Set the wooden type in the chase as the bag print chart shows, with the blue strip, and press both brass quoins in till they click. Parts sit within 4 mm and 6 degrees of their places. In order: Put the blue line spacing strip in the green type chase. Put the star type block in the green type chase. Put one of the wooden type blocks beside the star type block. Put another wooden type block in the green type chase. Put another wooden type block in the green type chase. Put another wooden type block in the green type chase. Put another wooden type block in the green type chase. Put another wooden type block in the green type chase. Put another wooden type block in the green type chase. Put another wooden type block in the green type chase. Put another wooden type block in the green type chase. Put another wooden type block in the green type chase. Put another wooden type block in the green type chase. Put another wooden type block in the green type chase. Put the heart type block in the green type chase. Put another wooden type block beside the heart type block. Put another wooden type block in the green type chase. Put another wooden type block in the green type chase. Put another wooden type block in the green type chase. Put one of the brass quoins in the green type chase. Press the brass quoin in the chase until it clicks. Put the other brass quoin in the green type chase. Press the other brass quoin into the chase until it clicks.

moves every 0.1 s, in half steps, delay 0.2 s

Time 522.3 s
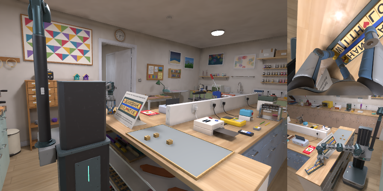C507 R412588637500600500598500519012t500484658i612500647m500515658r388500648e396532569

R499500506
hold
R502500500
R502504498
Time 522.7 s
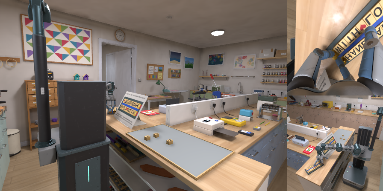C507 R412588639500600500598500519012t500484658i612500647m500515658r388500648e397532571

R500510498
R500512498
R500512498
hold
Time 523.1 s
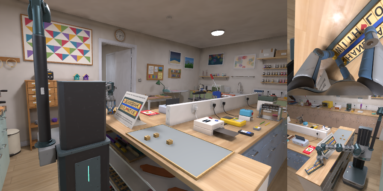C507 R412589639500600500598500519011t500484658i612500647m500515658r388500648e397533571

R500504500
hold
R500500500
hold
